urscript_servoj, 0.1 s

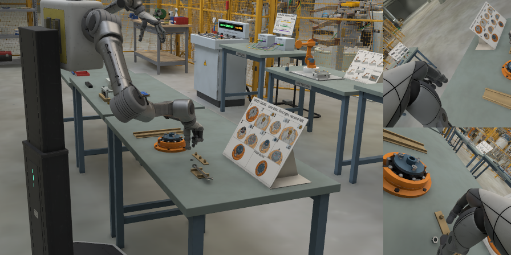R joints -17 50 -23 119 30 -43 10, 406 -363 58, 0 0 -100, 90 43 0, 13, tips 16 30 122, 18 71 124, 7 47 80, -11 43 72. L joints 49 64 -26 128 82 -79 17, 567 211 467, 0 0 -100, -64 77 0, 104, tips 9 10 133, 25 -112 135, 6 -113 135, -11 -113 131. Torso joints 939. Base. Camera -841 -1970 743, 59 76 -28, 79 -61 2
servoj([-0.2979, 0.8797, -0.3964, 2.0856, 0.5309, -0.7453, 0.1663]) # right
rq_move(223) # right
set_thumb([0.016, 0.030, 0.122]) # right
set_index([0.018, 0.071, 0.124]) # right
set_middle([0.007, 0.047, 0.080]) # right
set_ring([-0.011, 0.043, 0.072]) # right
servoj([0.8525, 1.1185, -0.4535, 2.2357, 1.4328, -1.3811, 0.2906]) # left
rq_move(0) # left
set_thumb([0.009, 0.010, 0.133]) # left
set_index([0.025, -0.112, 0.135]) # left
set_middle([0.006, -0.113, 0.135]) # left
set_ring([-0.011, -0.113, 0.131]) # left
set_torso([0.939])
set_base([0.000, 0.000, 0.0000])

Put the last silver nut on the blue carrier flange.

servoj([-0.2033, 1.0585, -0.5242, 2.0645, 0.7785, -0.6179, -0.0522]) # right
rq_move(228) # right
set_thumb([0.016, 0.031, 0.122]) # right
set_index([0.018, 0.069, 0.123]) # right
set_middle([0.006, 0.047, 0.080]) # right
set_ring([-0.011, 0.043, 0.071]) # right
servoj([0.8525, 1.1179, -0.4539, 2.2343, 1.4328, -1.3809, 0.2895]) # left
set_base([0.000, 0.000, -0.0002])
